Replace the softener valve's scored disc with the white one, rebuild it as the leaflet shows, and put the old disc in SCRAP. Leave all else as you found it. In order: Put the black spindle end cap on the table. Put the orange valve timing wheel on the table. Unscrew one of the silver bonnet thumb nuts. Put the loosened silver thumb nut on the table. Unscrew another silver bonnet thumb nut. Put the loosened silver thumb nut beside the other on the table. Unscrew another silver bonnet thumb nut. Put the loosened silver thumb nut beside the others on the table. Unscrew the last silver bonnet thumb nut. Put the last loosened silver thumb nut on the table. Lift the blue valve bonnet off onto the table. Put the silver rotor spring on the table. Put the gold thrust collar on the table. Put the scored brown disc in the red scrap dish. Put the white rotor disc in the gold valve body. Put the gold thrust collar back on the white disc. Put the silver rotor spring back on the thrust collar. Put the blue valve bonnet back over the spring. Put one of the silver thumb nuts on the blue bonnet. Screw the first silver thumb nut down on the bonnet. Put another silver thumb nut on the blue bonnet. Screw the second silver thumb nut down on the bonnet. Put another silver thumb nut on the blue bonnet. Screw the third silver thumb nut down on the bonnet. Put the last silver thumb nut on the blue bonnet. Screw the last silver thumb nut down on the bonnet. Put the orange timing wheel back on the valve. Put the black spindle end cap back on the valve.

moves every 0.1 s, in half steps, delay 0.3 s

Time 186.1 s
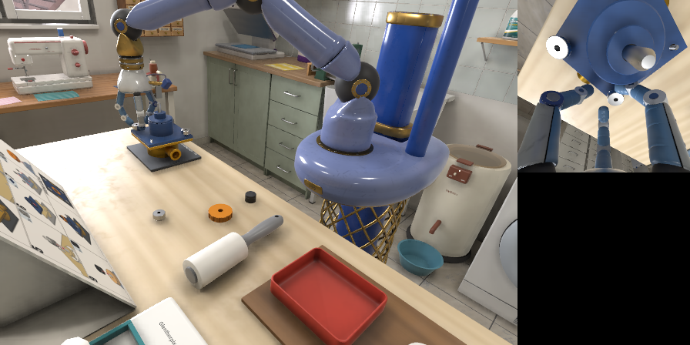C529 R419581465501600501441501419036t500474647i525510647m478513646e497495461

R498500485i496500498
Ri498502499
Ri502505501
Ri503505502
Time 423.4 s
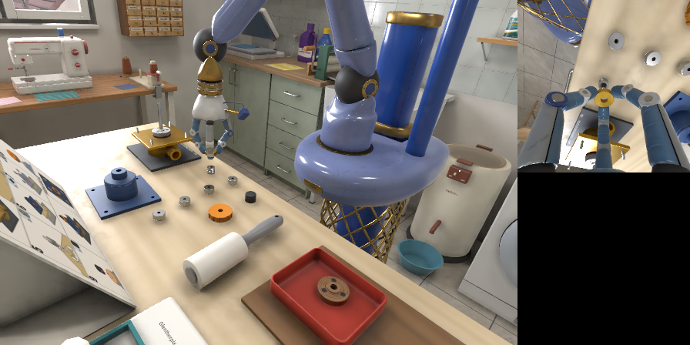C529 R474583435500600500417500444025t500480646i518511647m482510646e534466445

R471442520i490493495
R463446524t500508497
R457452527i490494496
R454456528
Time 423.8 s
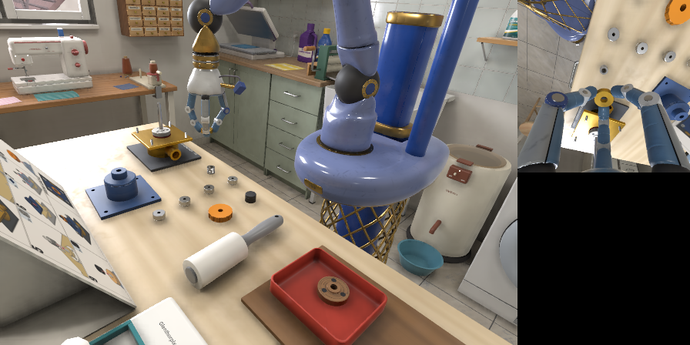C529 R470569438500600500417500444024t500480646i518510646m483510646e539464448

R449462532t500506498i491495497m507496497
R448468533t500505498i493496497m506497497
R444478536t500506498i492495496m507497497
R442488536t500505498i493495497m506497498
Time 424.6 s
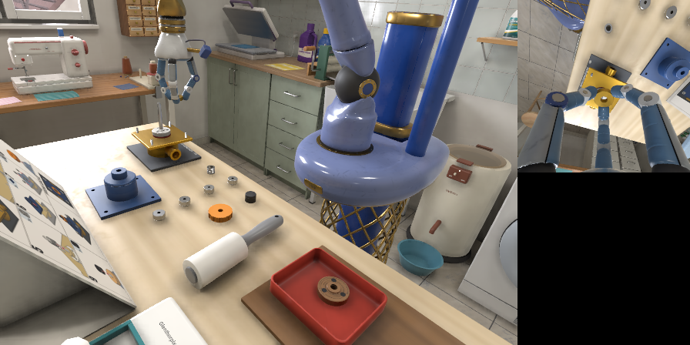C529 R446555453501600500417501444025t500480647i518510647m482510646e525469450

R464506523t500505498i493496497m506497497
R476512516
R487514509
R496512502
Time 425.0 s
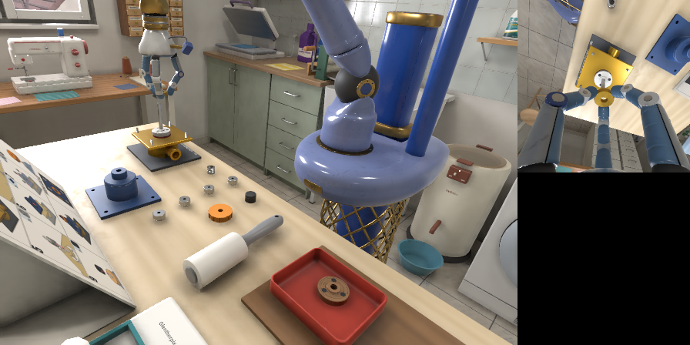C529 R438556458501600500417501444025t500480646i518510647m482510646e516475451

hold
hold
hold
hold
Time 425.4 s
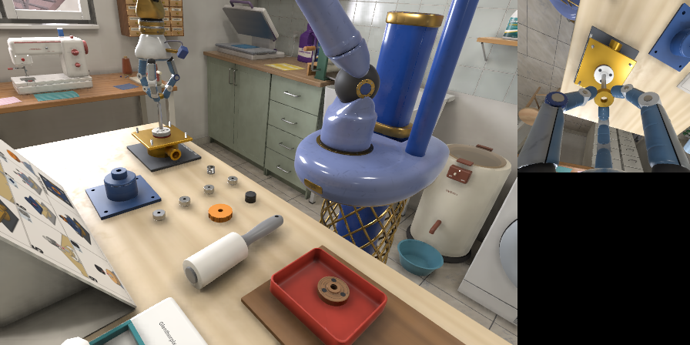C529 R436558459501600500417501444025t500480646i518510647m482510646e515476452

R500500500
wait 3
R503500499
hold
R503502499
hold
R500504500
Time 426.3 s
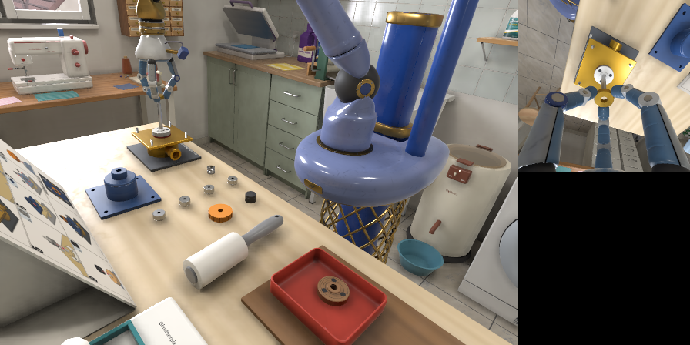C529 R436559459500600500417500444025t500480646i518510647m482510646e515476452

R500504500
R500504500
R500504500
R500504500
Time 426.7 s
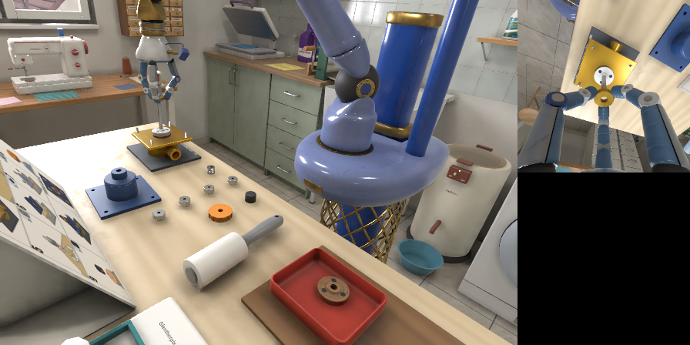C529 R436560459501600500417501444025t500480646i518510647m482510646e515476452

R500504500
hold
R500504500
R500504500
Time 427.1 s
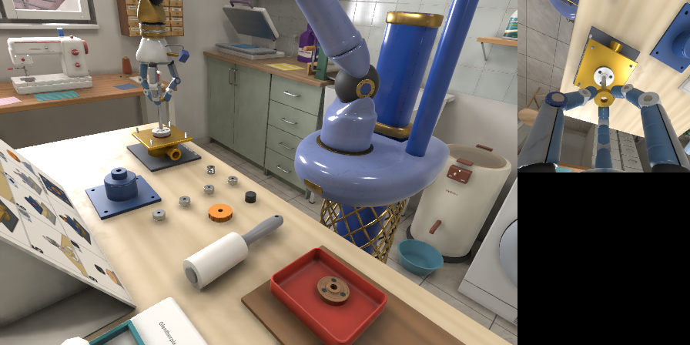C529 R436561459500600500417500444025t500480646i518510647m482510646e515476452

R500504500
R502504501
R502504501
R500504500
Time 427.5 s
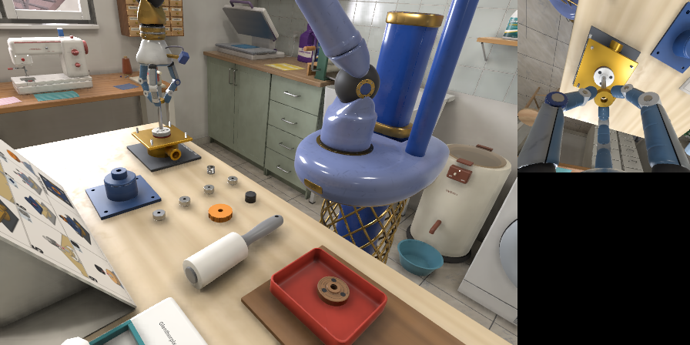C529 R436561459500600500417500444025t500480646i518510647m482510646e514477452

R500504500
R500506500
R500508500
R501512498i492494496m508497497
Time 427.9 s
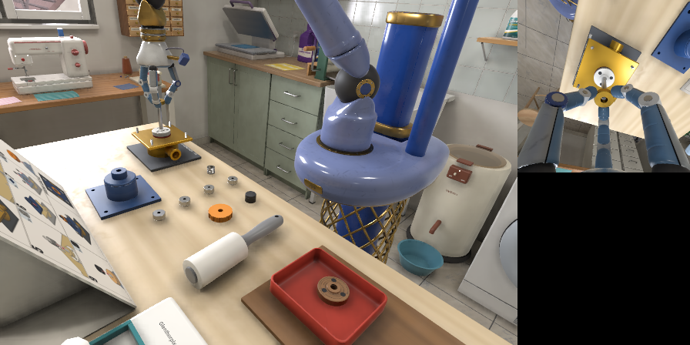C529 R436562459500600500417500444025t500480646i518510647m482510646e514477452

R501512498m507497498
R500510500
R500510500m508497497
R500510500
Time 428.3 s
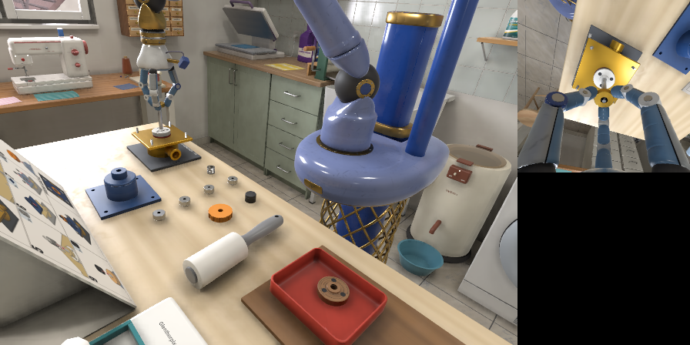C529 R436565459500600500417500444025t500480646i518510646m482511646e514477451

R503512499
R503512499
R500510500
R500510500m509496496
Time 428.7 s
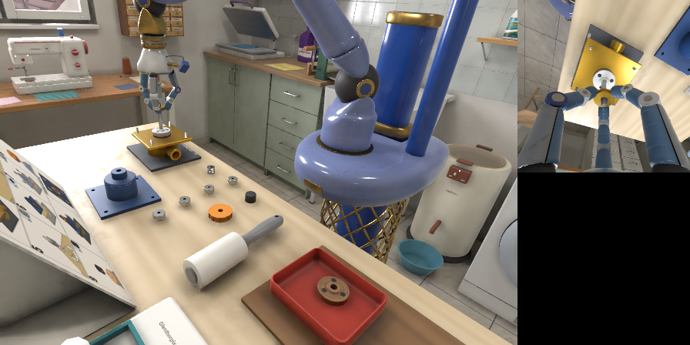C529 R436567459500600500417500444025t500480646i518510646m482511646e513478451

R500512500i492496497m508497497
R500512500t500504499i493496497m507497497
R501510498
R503510499i492496497
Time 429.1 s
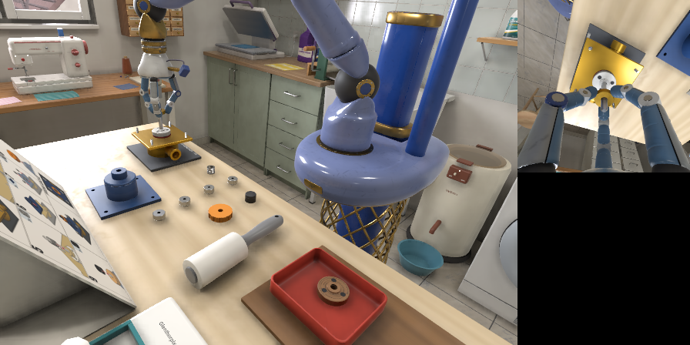C529 R436570459501600500417501444025t500481646i518510646m482511646e512478451

R502510501
R500510500t500505498i492496496m509496496
R500512500t500504498i493496497m508496497
R500512500
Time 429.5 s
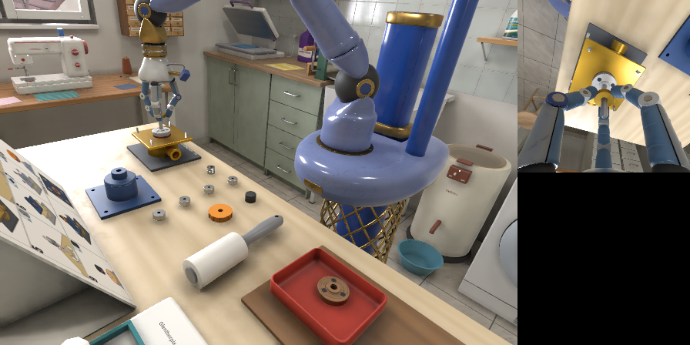C529 R436572459500600500417500444025t500481647i518510647m482511646e512479451

R500510500
R501510498m507497497
R501512498
R501512498
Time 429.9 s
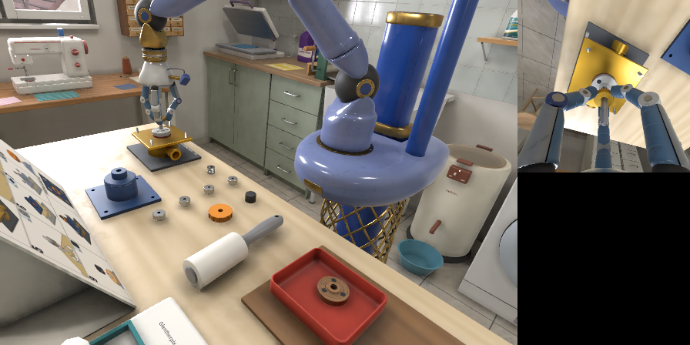C529 R436575459501600500417501444025t500480646i518510646m482510646e511480451

R502510501t500505498i492496496m509496496
R500510500t500504499i493497497m508497497
R500510500
R500510500
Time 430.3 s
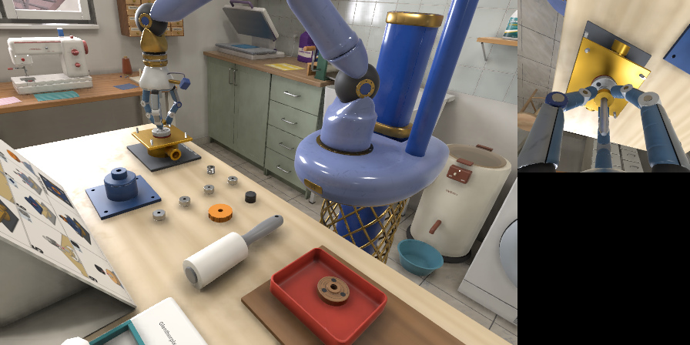C529 R436577459500600500417500444025t500481646i518510646m482511646e510480451

R500508500
R500506500
hold
R500502500
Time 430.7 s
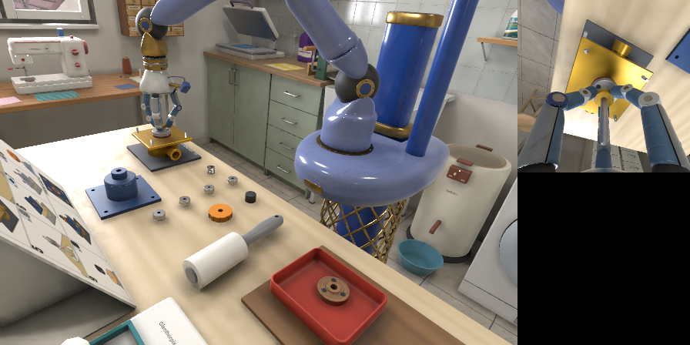C529 R436580459500600500417500444025t500480647i518510646m482510646e509481451

R500502500
R500502500
R500504500
hold
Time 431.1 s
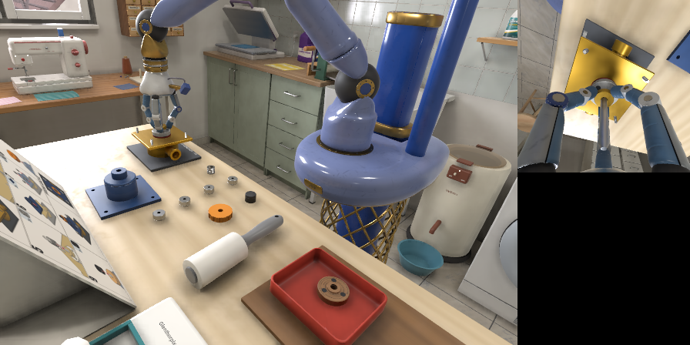C529 R436580459500600500417500444025t500481647i518510646m482510646e509481451

R500500500t500506498i491496496m510496496
Ri490496496
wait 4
Rt500504499i494497498m507497498
Rt500501500i498499500m502499500
Rt500499500i501500500m499500500
Rt500498500i501501500m499501500
Rt500498499i502501499m498501499
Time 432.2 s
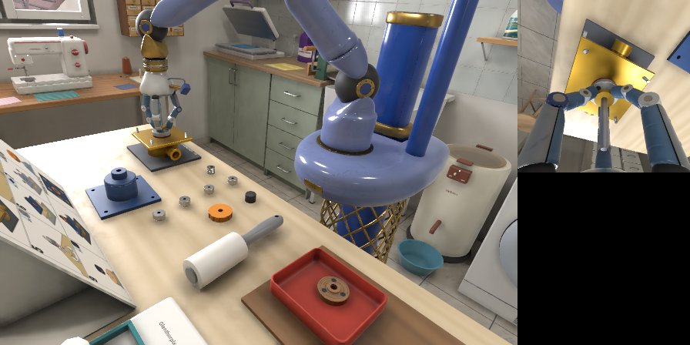C529 R436580459501600500417501444025t500481647i518510647m482511647e509481451

Rt500497500i502502500m498502500
Rt500493500i506503500m494504500
Ri505503500m494504500
Ri505503500m493504500
Rm497502500
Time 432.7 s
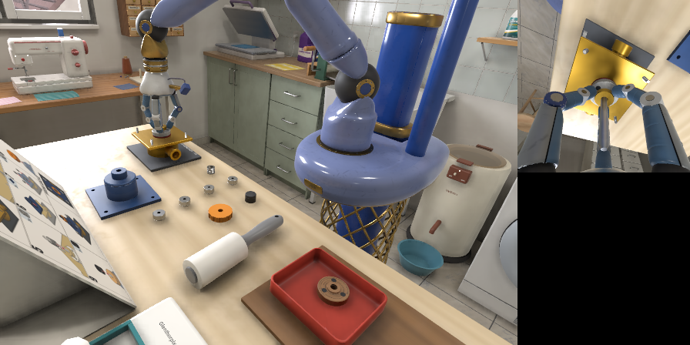C529 R436580459500600500417500444030t500478647i520512646m479512646e509481451

Ri500500501m501499500
Ri499499500
hold
hold
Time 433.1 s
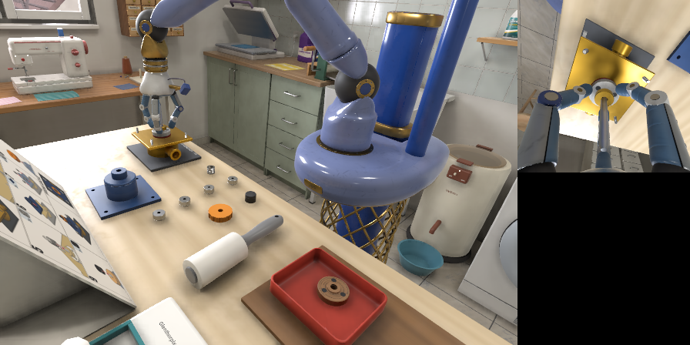C529 R436580459500600500417500444042t500472647i525515647m474515646e509481451

R502494501
R502488501
R501478498
R501468498
R500454500
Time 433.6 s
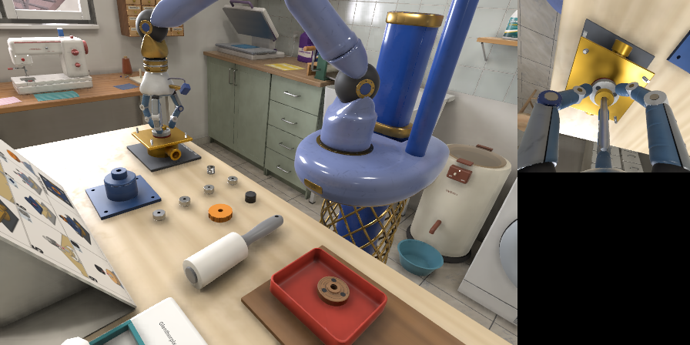C529 R436579459500600500417500444040t500472647i524514646m475514646e509481451

R499444502
R499436502
R503428499
R515432491
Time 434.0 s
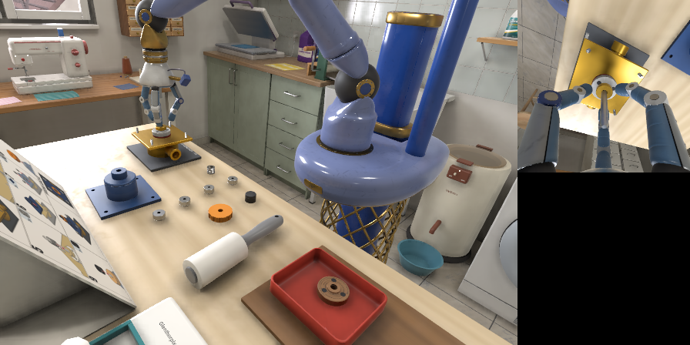C529 R437571459500600500417500444040t500472647i524514646m475514646e512478451

R529444480
R548472469
R561498460
R567510457
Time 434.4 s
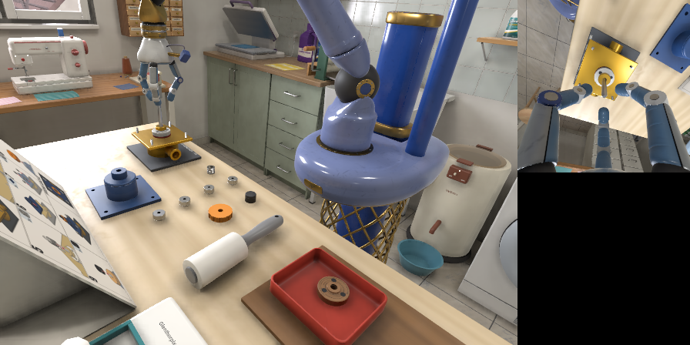C529 R440556457500600500417500444040t500472647i524514646m475514646e519474451

R566514459
R563522460
R561530460
R557540463
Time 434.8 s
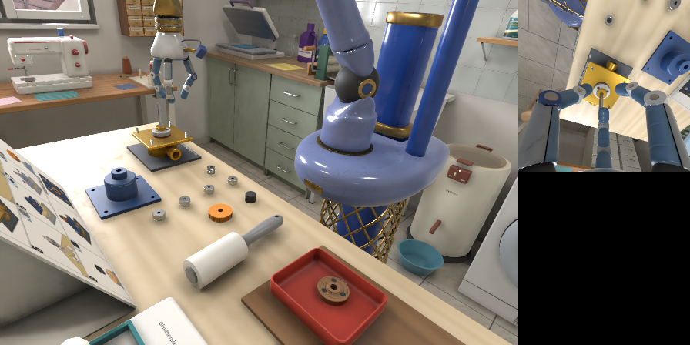C529 R451557450500600500417500444040t500472647i524514646m475514646e530467450

R554550468
R547556471
R541562472
R534566476
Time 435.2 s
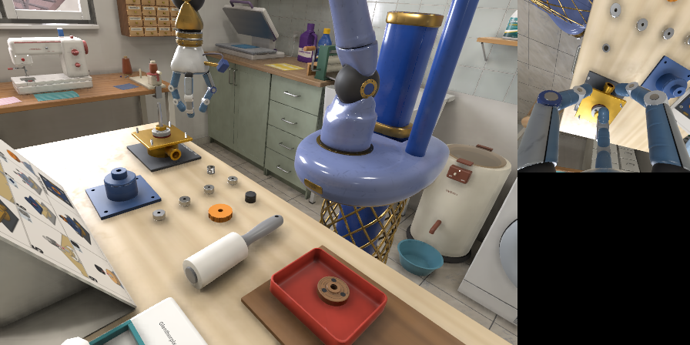C529 R464564441500600500417500444040t500472647i524514646m475514646e537464448

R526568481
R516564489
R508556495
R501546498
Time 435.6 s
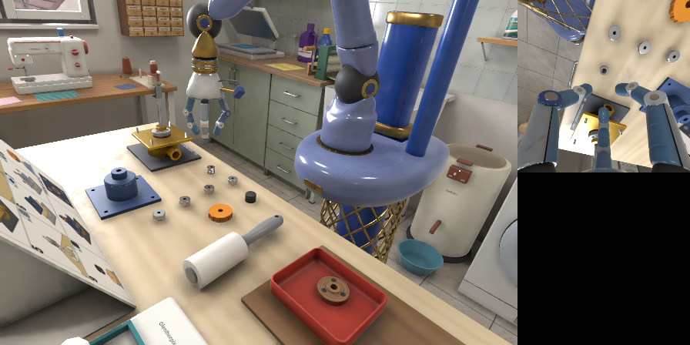C529 R473578436501600500417501444040t500472647i524514646m475514646e535465446

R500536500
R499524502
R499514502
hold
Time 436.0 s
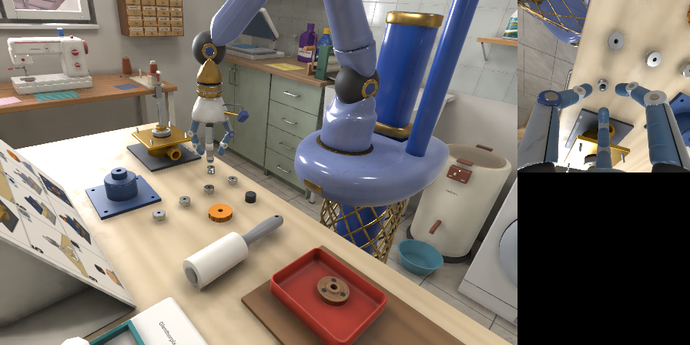C529 R474590435501600500417501444040t500472647i524514646m475514646e529468444

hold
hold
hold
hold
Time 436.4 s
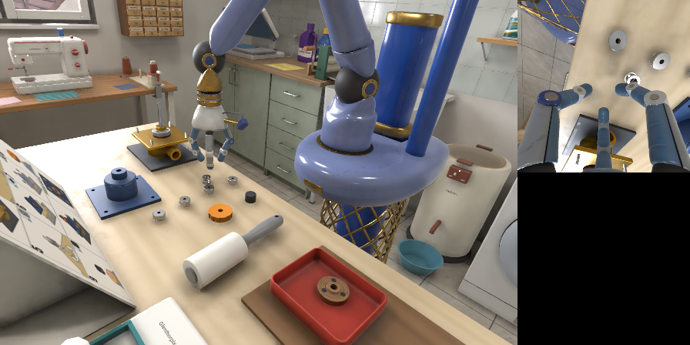C529 R474592435501600500417501444040t500472647i524514646m475514646e528469443

R500498496500506500500t500501500i499500500m501500500
R501498491500512500500t500505498i495497498m505497498
R499496483500522500500t500502500i498499500m501499500
R498496477500530500500t500502500i498499500m502499500
R497496472500534500500t500504499i495497499m505497499
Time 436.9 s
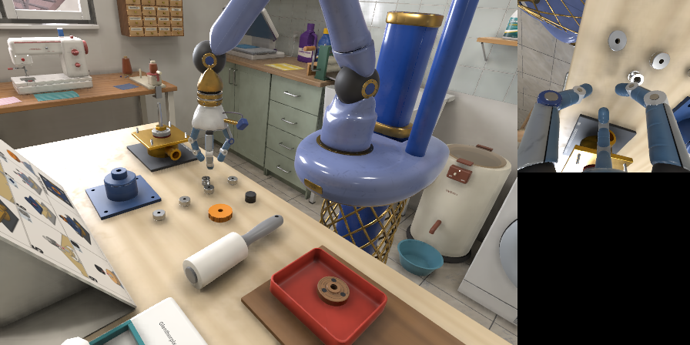C529 R474592434500600500415500447039t500473647i524514646m476514646e528469443

R498498470500536500500t500499501i501500501m500500501
R498500470500536500500t500498501
R499502471500536500500t500497501i503502501
R498504473500534500500
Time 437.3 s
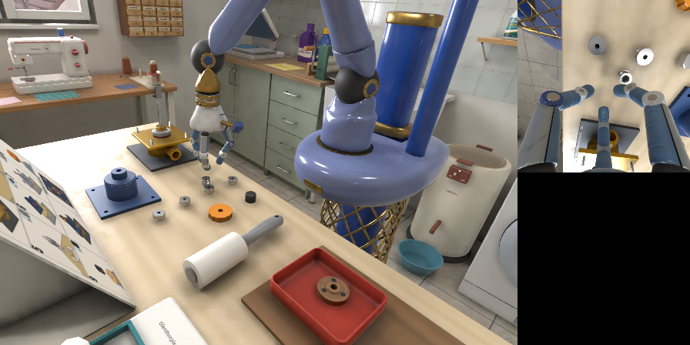C529 R473591428501600500405501470030t500477646i520511646m480511645e528470439

R497504475500532500500
R498502480499524502500
R500502486499516502500
hold
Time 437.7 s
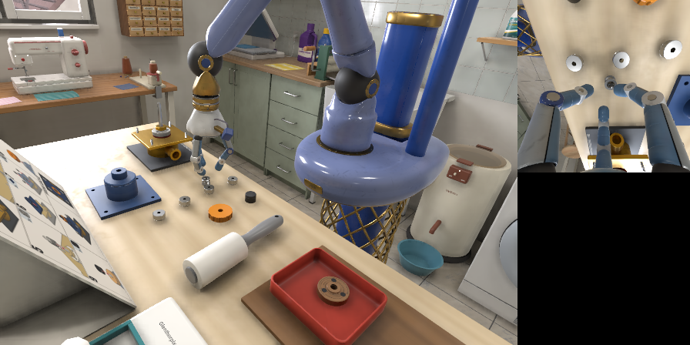C529 R473592423501600500400501492035t500474647i522513647m478513647e528471434

hold
hold
hold
hold
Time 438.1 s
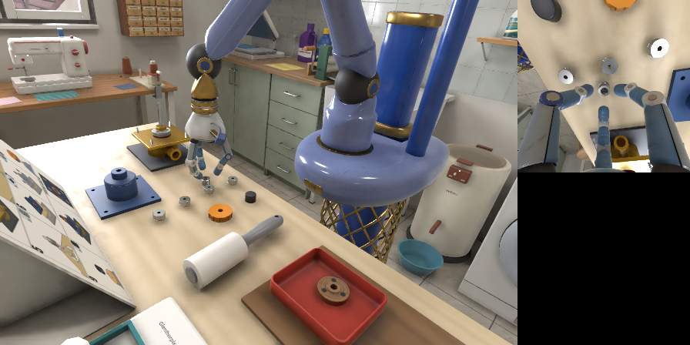C529 R473592421500600500400500502036t500474647i523513647m478513647e528471433

R501510498
R502522497
R499526497
R498524499
R500516500
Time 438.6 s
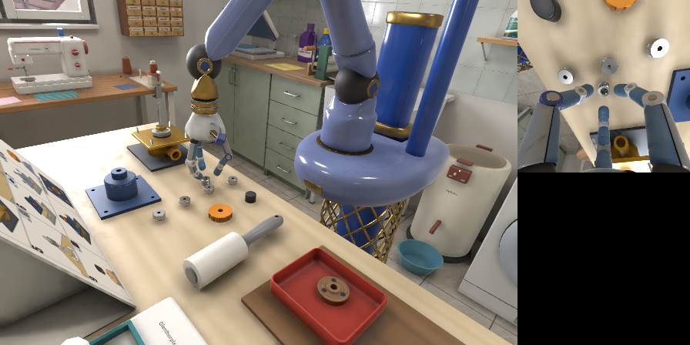C529 R473594420500600500400500502036t500474647i523513647m478513647e527472433

hold
hold
hold
Rt500505500i496498500m505498500
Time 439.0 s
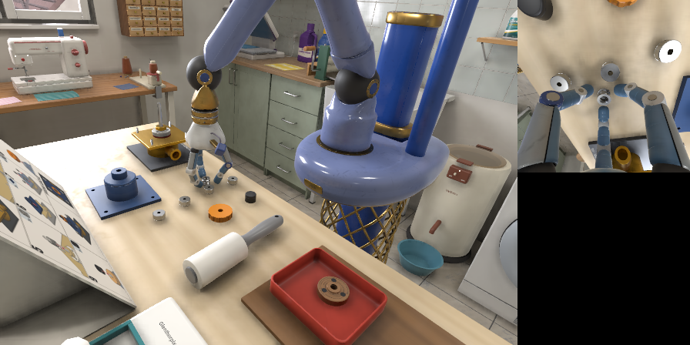C529 R473598420500600500400500502036t500474647i523513647m478513647e525474432

hold
Rt500505500i496497500m505497500
Rt500505500i495497500m505497500
Rt500505500m504497500
Rt500505500i495498500m505497500
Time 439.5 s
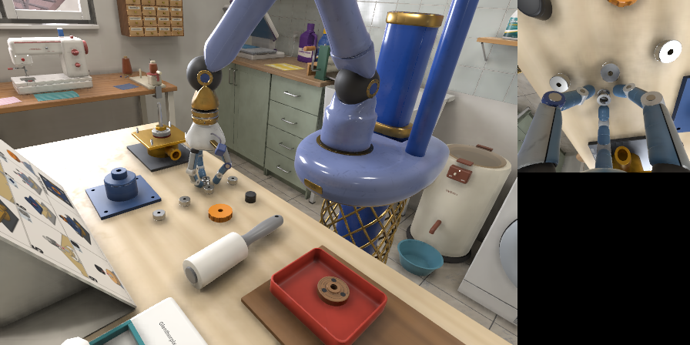C529 R473598420500600500400500502028t500478647i520511647m481511647e525474432

Rt500505500i495497500m505497500
Rt500501500i498499500m501499500
Rt500503498i495497497m505497497
Rt500507496i491495494m509495494
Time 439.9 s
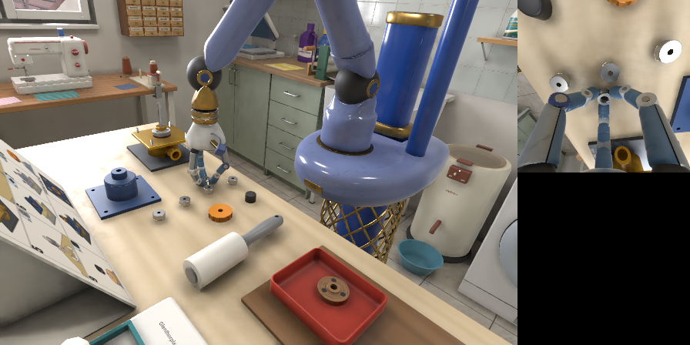C529 R473598420500600500400500502018t500484647i515509647m486508647e525474432

Rt500510495i489493493m512493493
Rt500509496i489494494
hold
R500496500m511494494
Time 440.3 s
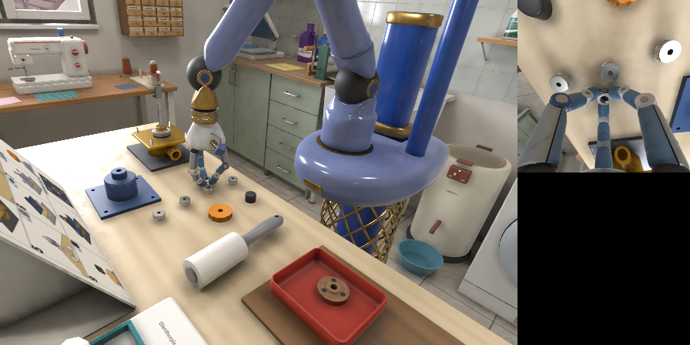C529 R473598420500600500400500502015t500484646i514508646m487507646e525474432

R500492500
R500484500
R500472500
R500460500
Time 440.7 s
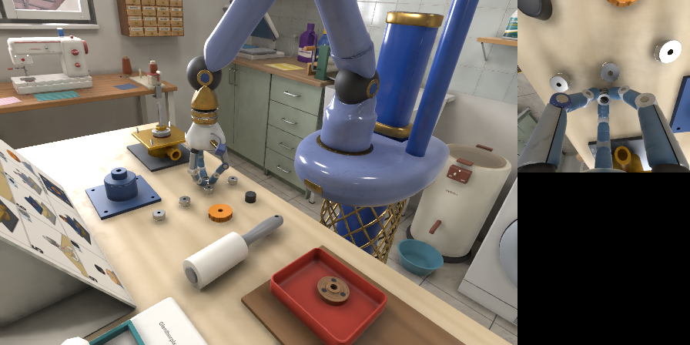C529 R473598420500600500400500502015t500485646i514508646m487507646e525473432

R501448498
R499438502501496498500
R494428506501486498500
R487426513500480500500
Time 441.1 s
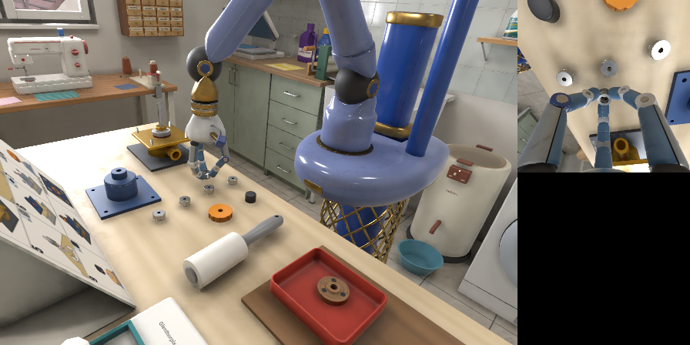C529 R473589420500600500400500502015t500485646i514508646m487507646e530470434

R479430522500478500500
R471436531501476498500
R464444539501476498500
R458450544500476500500
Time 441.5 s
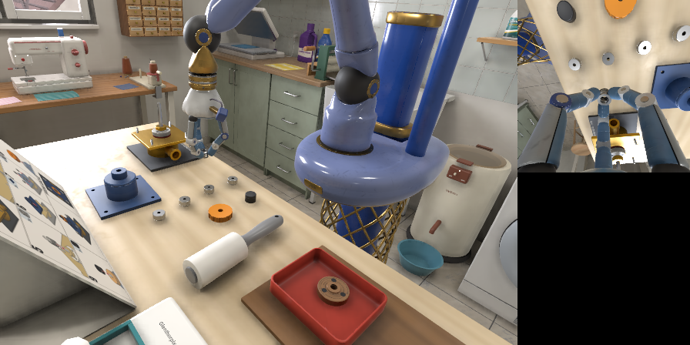C529 R471576422500600500400500492015t500485646i514508646m487507646e536466440

R454454547500476500500i490493495m511495495
R454458547500476500500
R453464548500476500500
R451472552500476500500
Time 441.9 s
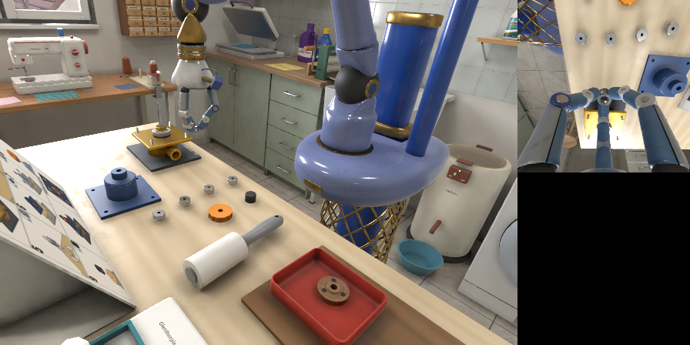C529 R463564431500600500404500474015t500485646i514508646m487507646e535466443

R447480554502476501500
R446486556502478501500
R448492557500478500500
R450496556500482500500
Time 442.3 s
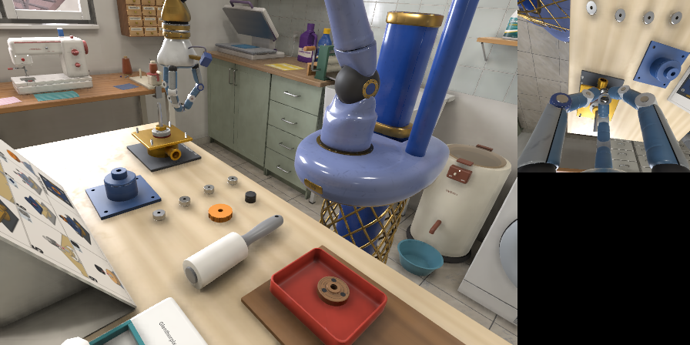C529 R453556441501600499410500457015t500485646i515508646m487507646e529468446

R455500549
R463502540
R471506531
R481510519
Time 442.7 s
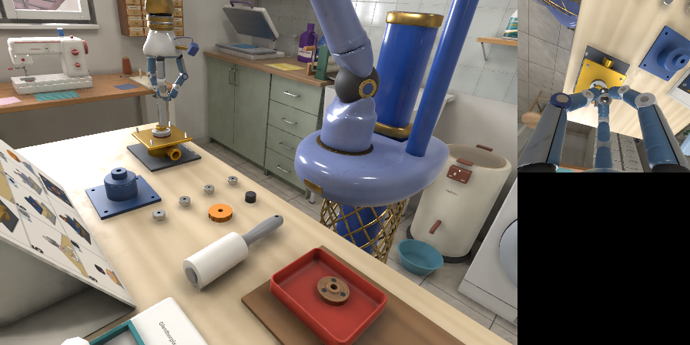C529 R442555453501600500417501444015t500485646i515508646m487507646e519473449

R492512509
R499508502
R500504500
hold
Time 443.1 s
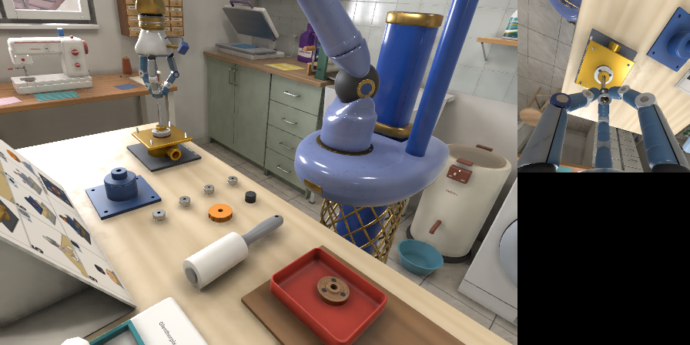C529 R436557459501600500417501444015t500485646i515508646m487507646e515476451

hold
R500498500
hold
hold
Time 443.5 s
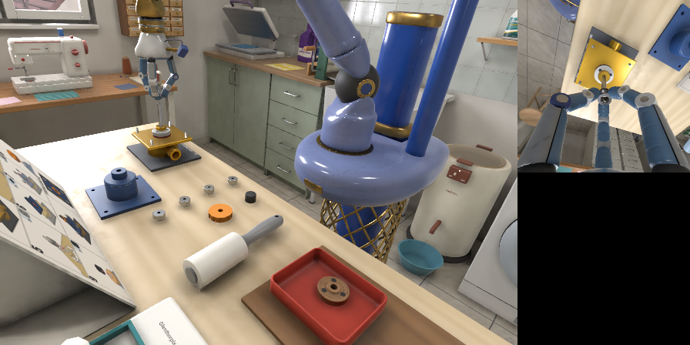C529 R436557459501600500417501444015t500485646i515508646m487507646e515476451

Ri489494494m511496494
hold
R500500500
R499500502
R499502502
R499504502
R500504500
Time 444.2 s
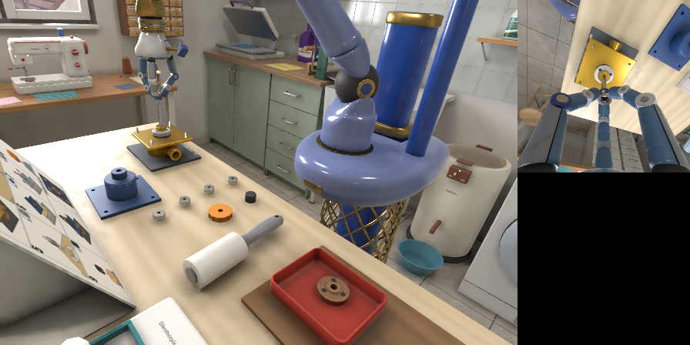C529 R436557459501600500417501444015t500485646i515508646m487508646e515476451

R500504500
R500504500
R502504501
R502504501
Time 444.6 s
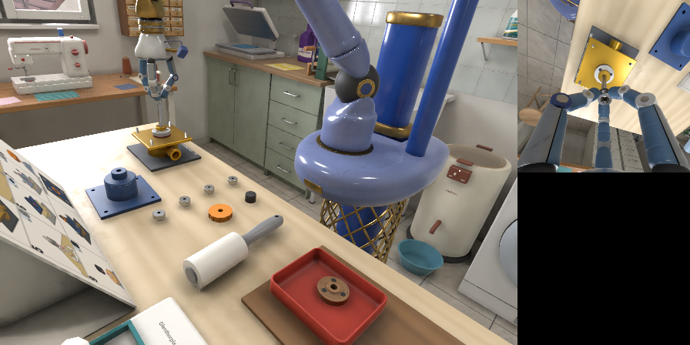C529 R436558460501600500417501444015t500485646i515508646m487508646e514477451

R500504500
R500504500
R500504500
R500504500
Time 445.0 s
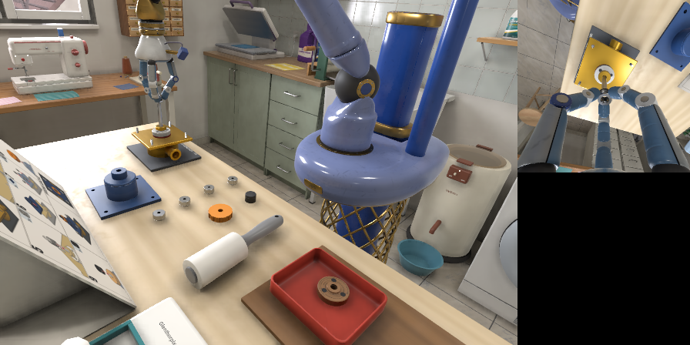C529 R436559460501600500417500444015t500485646i515508646m487508646e514477451

R500504500
R500506500
R500508500
R500510500
